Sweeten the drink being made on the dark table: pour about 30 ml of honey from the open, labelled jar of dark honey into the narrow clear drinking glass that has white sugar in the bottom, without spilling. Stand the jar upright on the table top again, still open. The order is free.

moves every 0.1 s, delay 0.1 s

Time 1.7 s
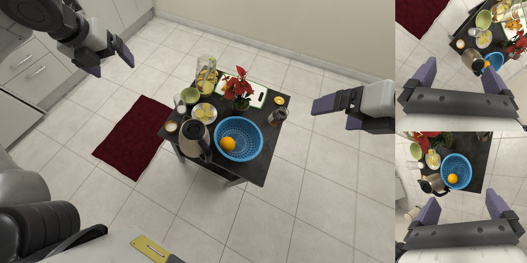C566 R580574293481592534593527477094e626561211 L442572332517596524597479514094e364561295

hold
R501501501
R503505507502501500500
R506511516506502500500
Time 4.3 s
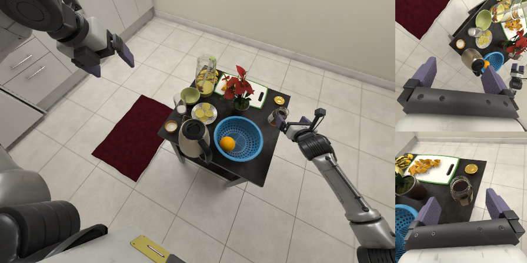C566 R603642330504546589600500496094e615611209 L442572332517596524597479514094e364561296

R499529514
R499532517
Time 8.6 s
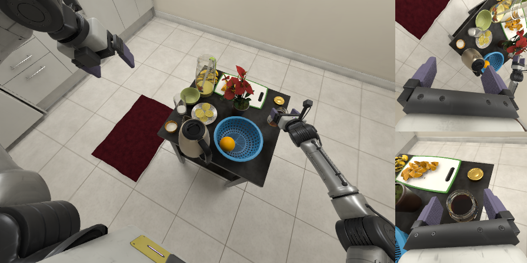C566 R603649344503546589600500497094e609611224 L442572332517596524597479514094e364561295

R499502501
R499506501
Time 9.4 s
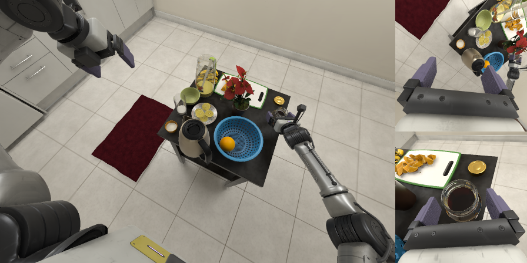C566 R602659344503546589600500497094e604615225 L442572332517596524597479514094e364561296

R500509501
hold
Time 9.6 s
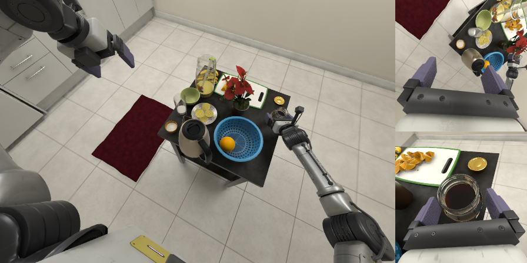C566 R602661344503546589600500497094e603616225 L442572332517596524597479514094e364561295

hold
hold
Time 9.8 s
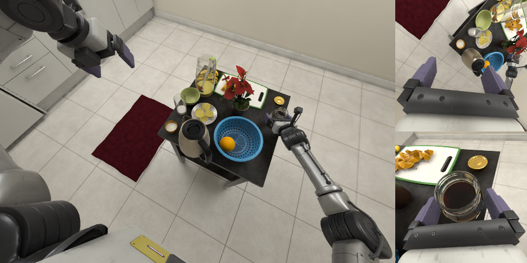C566 R602662345503546589600500497094e603616226 L442572332517596524597479514094e364561295

R501500499500500500460
R500500500500500500460
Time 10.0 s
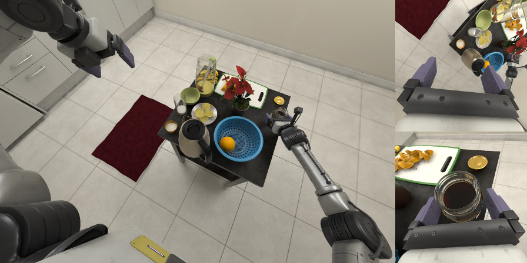C566 R602662344503546589600500497094e603616225 L442572332517596524597479514094e364561295

R500500500500500500460
R500499500500500500460
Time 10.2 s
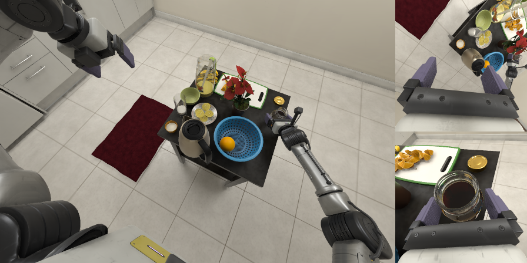C566 R602662345503546589600500497082e603616226 L442572332517596524597479514094e364561295

R500499500500500500460
R500500500500500500460
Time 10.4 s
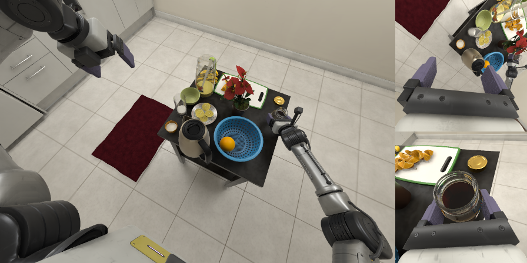C566 R602662344503546589600500497070e604616225 L442572332517596524597479514094e364561295

R499500500500500500490
R499500500500500500490
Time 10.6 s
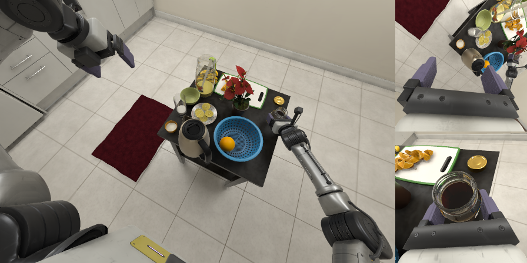C566 R602662344503546589600500497070e604616225 L442572332517596524597479514094e364561295

R499500500500500500490
hold
R499496500
R500490500
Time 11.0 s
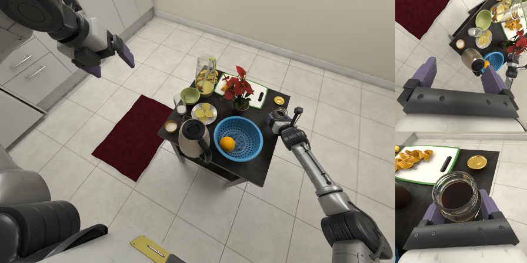C566 R602662344503546589600500497070e604616225 L442572332517596524597479514094e364561295

R501480500
R501473500
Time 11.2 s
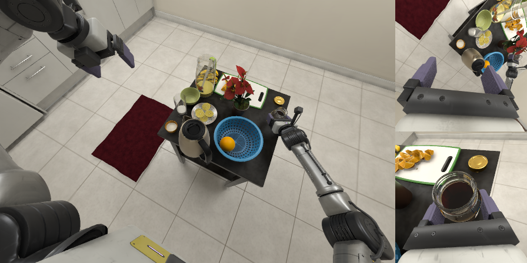C566 R601660344503546589600500497070e605614225 L442572331517596524597479514094e364561295

R500472500
R500477500e507494496
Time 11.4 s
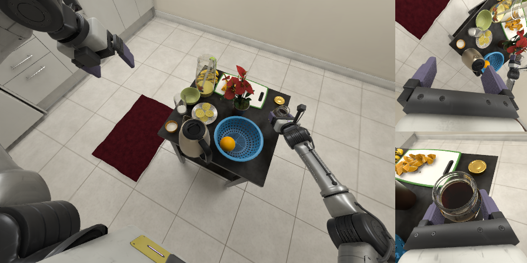C566 R602654344503546589600500497070e607612224 L442572332517596524597479514094e364561296

R500485500
hold
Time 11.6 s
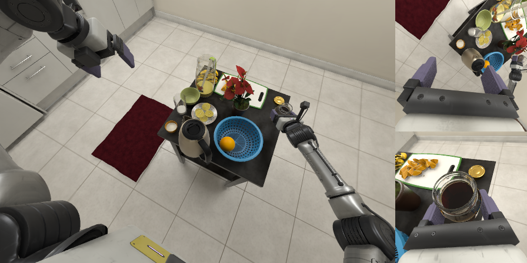C566 R601650344503546589600500497070e608612223 L442572332517596524597479514094e364561296

hold
hold
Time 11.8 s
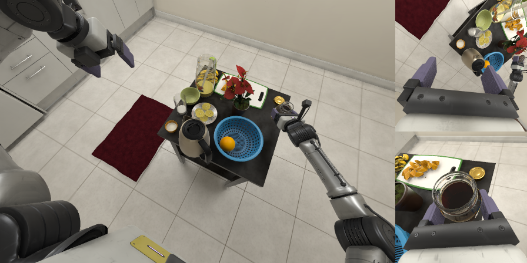C566 R602649344503546589600500497070e608611223 L442572332517596524597479514094e364561296

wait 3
R501499501
hold
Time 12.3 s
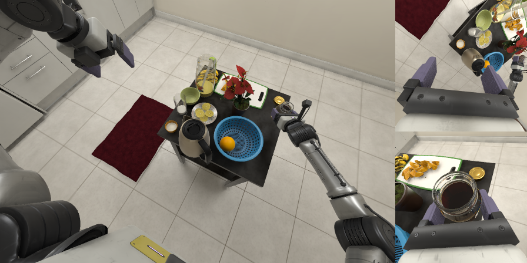C566 R602649344503546589600500497070e608611223 L442572332517596524597479514094e364561296

hold
hold
R500491501
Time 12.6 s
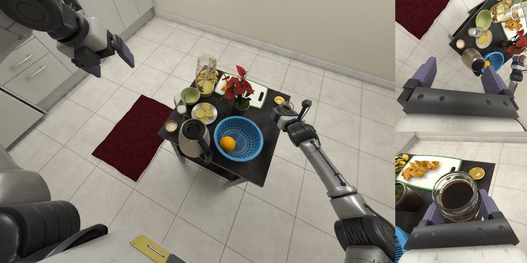C566 R602649344503546589600500497070e608611224 L442572332517596524597479514094e364561296

R499483500
R495472498
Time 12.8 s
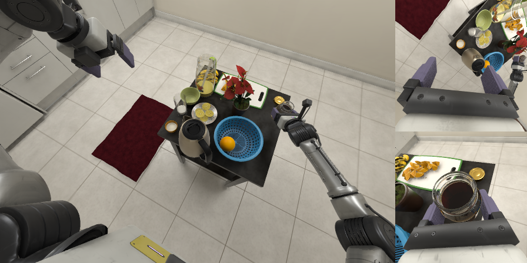C566 R601646344503546589600500497070e609610223 L442572332517596524597479514094e364561296

R489467494501499500500
R478464490501498500500
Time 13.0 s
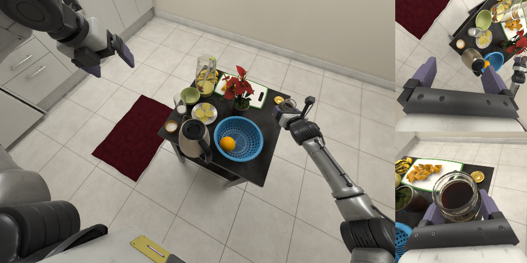C566 R599640343503546589600500497070e611608222 L442572332517596524597479514094e364561296

R470465486500498500500
R461468483500497500500
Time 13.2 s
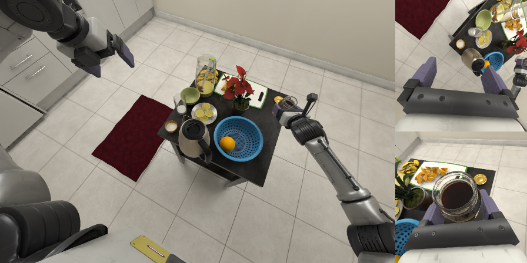C566 R593633340502546589600500498070e613607220 L442572331517596524597479514094e364561296

R457472480501497500500
R455476478501496500500e500506493
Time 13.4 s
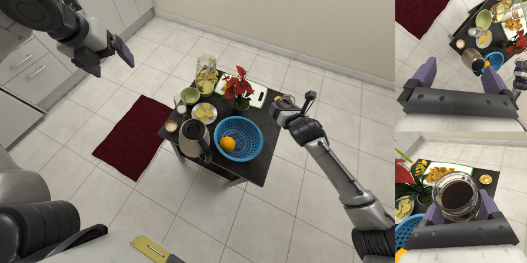C566 R585627336500546589600500500070e614606218 L442572332517596524597479514094e364561296

R456477477500496500500
R457477477500495500500
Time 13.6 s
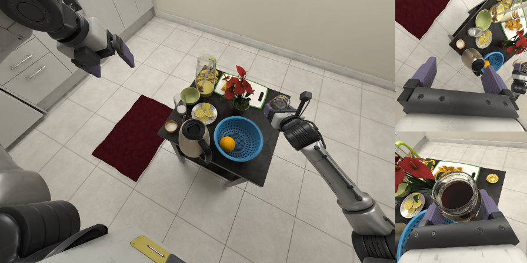C566 R576623331498546589600500503070e614608217 L442572331517596524597479514094e364561296

R456476477500495501500
R455476477500495501500
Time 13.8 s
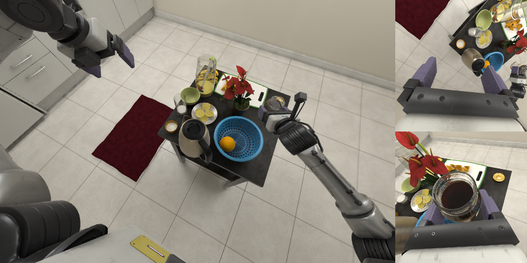C566 R567618326494546589600500506070e614607217 L442572332517596524597479514094e364561296

R454476478500495500500
R453480482500495500500
